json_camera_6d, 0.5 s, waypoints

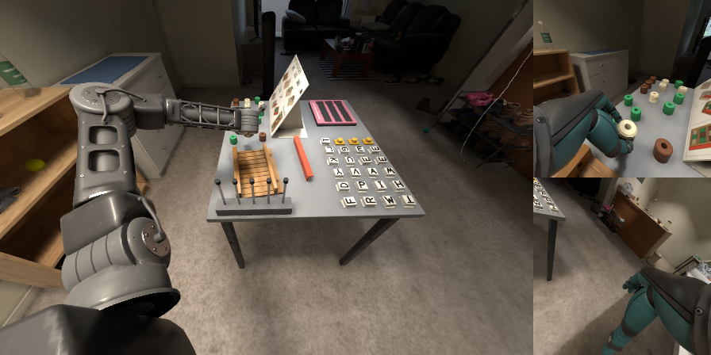R 409 472 114, 0 66 75, 89 -34 30, 96, tips 15 -12 123, 21 106 124, 4 106 125, -13 107 122. L -88 -208 806, 26 19 95, 82 47 -33, 18, tips 15 -23 124, 15 -68 125, 6 -45 63, -10 -43 55. Base. Head 63 49. Camera 559, 0 -66 -75
{"right": {"position": [0.409, 0.472, 0.114], "rotation": [-0.454, -0.670, 0.587, 0.891, -0.341, 0.300], "gripper": 0.096, "thumb": [0.015, -0.012, 0.123], "index": [0.021, 0.106, 0.124], "middle": [0.004, 0.106, 0.125], "ring": [-0.013, 0.107, 0.122]}, "left": {"position": [-0.088, -0.208, 0.806], "rotation": [0.507, -0.861, 0.033, 0.820, 0.471, -0.325], "gripper": 0.018, "thumb": [0.015, -0.023, 0.124], "index": [0.015, -0.068, 0.125], "middle": [0.006, -0.045, 0.063], "ring": [-0.010, -0.043, 0.055]}, "base": [0.000, 0.000, 0.000], "head": [1.100, 0.850]}

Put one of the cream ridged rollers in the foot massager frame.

{"right": {"position": [0.409, 0.472, 0.114], "rotation": [-0.454, -0.670, 0.587, 0.891, -0.341, 0.300], "gripper": 0.096, "thumb": [0.015, -0.012, 0.123], "index": [0.021, 0.106, 0.124], "middle": [0.004, 0.106, 0.125], "ring": [-0.013, 0.107, 0.122]}, "left": {"position": [-0.074, -0.167, 0.764], "rotation": [0.781, -0.509, 0.362, 0.621, 0.691, -0.370], "gripper": 0.003, "thumb": [0.017, -0.037, 0.121], "index": [0.017, -0.053, 0.121], "middle": [0.006, -0.044, 0.063], "ring": [-0.010, -0.043, 0.055]}, "base": [0.000, 0.000, 0.000], "head": [1.098, 0.851]}
